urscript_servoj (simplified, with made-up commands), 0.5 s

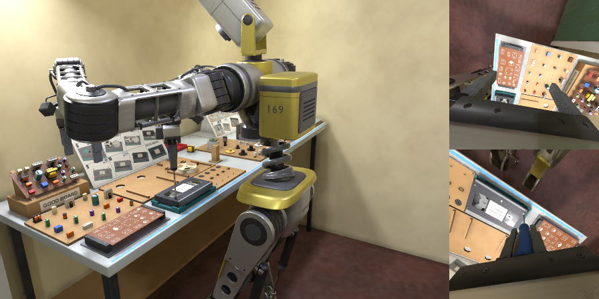R joints 88 -15 -93 97 -92 88 -112, 240 148 965, 0 0 -100, -70 71 0, 25. L joints 70 86 -58 119 95 -102 -58, 335 383 1043, 0 0 -100, 100 -1 0, 110. Torso joints 441. Base. Camera -421 881 1304, 52 -80 -30, -84 -54 -2
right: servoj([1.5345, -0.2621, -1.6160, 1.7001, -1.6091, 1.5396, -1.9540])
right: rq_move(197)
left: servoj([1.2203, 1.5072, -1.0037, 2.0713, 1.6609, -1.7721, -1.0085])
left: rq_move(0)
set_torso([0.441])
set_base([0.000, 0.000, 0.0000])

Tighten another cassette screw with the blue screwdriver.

right: servoj([1.5194, -0.2611, -1.6401, 1.6919, -1.6243, 1.5211, -2.4735])
right: rq_move(220)
left: servoj([1.2197, 1.5052, -1.0046, 2.0660, 1.6598, -1.7721, -1.0120])
